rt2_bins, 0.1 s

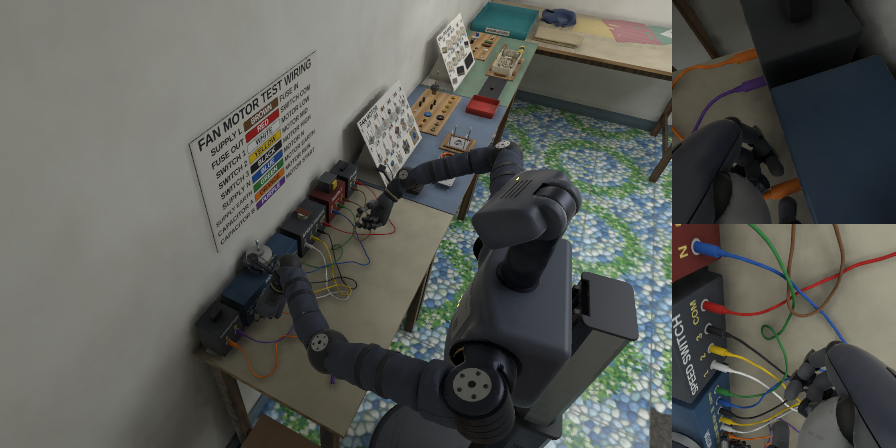R 497 -389 146, 58 81 -8, -1 -9 -100, 11, tips 17 29 106, 17 65 108, 7 44 74, -10 41 66, -21 38 59. L 666 -38 41, 36 -39 -85, -6 -91 40, 10, tips 17 -29 106, 17 -65 107, 6 -44 74, -10 -40 66, -21 -39 59. Camera 188 613 1166, 25 -67 -70, -93 -36 1

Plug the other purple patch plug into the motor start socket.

0 128 128 128 128 128 128 226 128 128 128 128 128 128 128 128 128 128 128 128 128 128 128 126 130 131 127 126 128 228 128 128 128 128 128 128 128 128 128 128 128 128 128 128 128
